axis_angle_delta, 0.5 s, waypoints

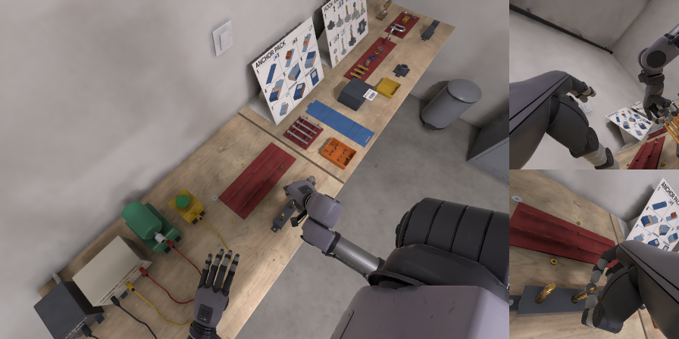R 257 -345 894, -2 -2 -100, 87 -49 -1, 11, tips 16 27 108, 22 62 109, 5 45 64, -12 42 58, -28 40 52. L 275 -42 994, 31 -85 -43, -15 40 -91, 96, tips 15 12 123, 26 -105 124, 5 -106 125, -16 -106 122, -40 -102 103. Base. Head -52 63. Camera 199 -49 1669, 28 -36 -89, -78 -62 0

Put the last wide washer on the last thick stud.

right gripper: 2.0; thumb: 0.0 -0.5 0.0; index: 0.1 0.9 0.0; middle: 0.0 -0.1 0.9; ring: 0.0 -0.2 0.7; little: 0.0 -0.2 0.7
left thumb: 0.0 0.0 0.0
base: 0.0 0.0 0.0
